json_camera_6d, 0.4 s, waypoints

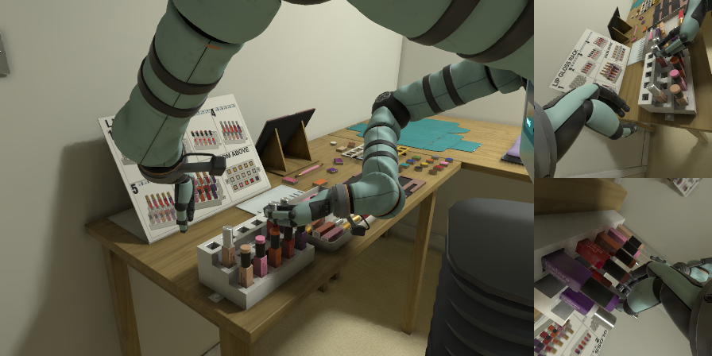R 15 64 775, -75 -5 66, -65 28 -71, 12, tips 14 27 104, 18 52 105, 4 52 105. L -130 67 625, 1 93 37, 6 37 -93, 21, tips 13 -22 104, 18 -56 105, 4 -56 105. Base. Camera 466, 0 -93 -37
{"right": {"position": [0.015, 0.064, 0.775], "rotation": [0.152, 0.958, 0.245, -0.647, 0.284, -0.708], "gripper": 0.012, "thumb": [0.014, 0.027, 0.104], "index": [0.018, 0.052, 0.105], "middle": [0.004, 0.052, 0.105]}, "left": {"position": [-0.130, 0.067, 0.625], "rotation": [0.998, -0.030, 0.056, 0.063, 0.367, -0.928], "gripper": 0.021, "thumb": [0.013, -0.022, 0.104], "index": [0.018, -0.056, 0.105], "middle": [0.004, -0.056, 0.105]}, "base": [0.000, 0.000, 0.000]}

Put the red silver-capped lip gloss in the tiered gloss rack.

{"right": {"position": [0.015, 0.064, 0.775], "rotation": [0.152, 0.957, 0.245, -0.647, 0.284, -0.708], "gripper": 0.015, "thumb": [0.014, 0.026, 0.104], "index": [0.018, 0.053, 0.105], "middle": [0.004, 0.053, 0.105]}, "left": {"position": [-0.130, 0.067, 0.625], "rotation": [0.998, -0.029, 0.057, 0.063, 0.367, -0.928], "gripper": 0.022, "thumb": [0.013, -0.023, 0.105], "index": [0.018, -0.057, 0.105], "middle": [0.004, -0.056, 0.106]}, "base": [0.000, 0.000, 0.000]}
